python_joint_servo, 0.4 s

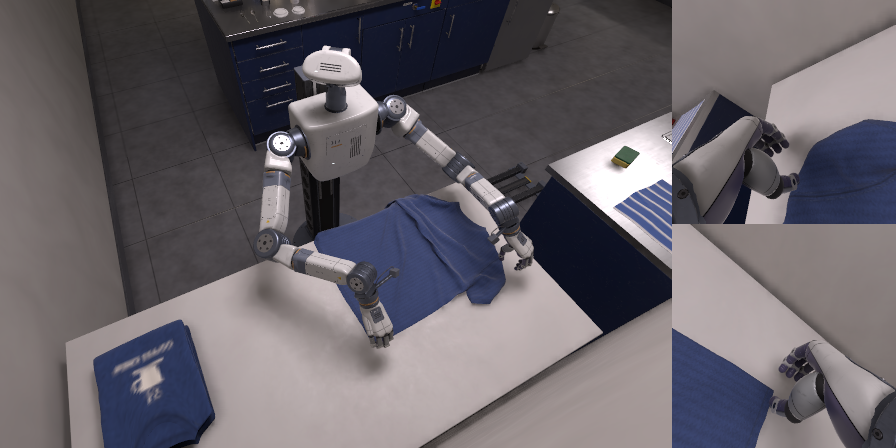R joints 65 31 -56 78 41 -74 38, 712 -192 74, 0 0 -100, 100 0 0, 38, tips 15 21 124, 21 74 125, 4 73 125, -12 74 122, -28 76 109. L joints 55 32 -34 75 24 -84 41, 712 341 76, 1 0 -100, -91 -42 -1, 40, tips 15 -19 125, 21 -74 125, 4 -75 125, -13 -75 122, -28 -77 109. Torso joints 618. Base. Camera 996 -490 1183, -52 27 -81, 46 89 0
right.servo_j([1.133, 0.534, -0.981, 1.359, 0.724, -1.293, 0.665])
right.gripper.move(0.038)
right.move_thumb(0.015, 0.021, 0.124)
right.move_index(0.021, 0.074, 0.125)
right.move_middle(0.004, 0.073, 0.125)
right.move_ring(-0.012, 0.074, 0.122)
right.move_little(-0.028, 0.076, 0.109)
left.servo_j([0.963, 0.564, -0.586, 1.305, 0.426, -1.462, 0.714])
left.gripper.move(0.040)
left.move_thumb(0.015, -0.019, 0.125)
left.move_index(0.021, -0.074, 0.125)
left.move_middle(0.004, -0.075, 0.125)
left.move_ring(-0.013, -0.075, 0.122)
left.move_little(-0.028, -0.077, 0.109)
torso.move(0.618)
base.move(0.000, 0.000, 0.000)

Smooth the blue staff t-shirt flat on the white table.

right.servo_j([1.135, 0.533, -0.977, 1.358, 0.725, -1.297, 0.661])
right.move_little(-0.028, 0.077, 0.109)
left.servo_j([0.966, 0.562, -0.582, 1.305, 0.425, -1.466, 0.710])
torso.move(0.609)
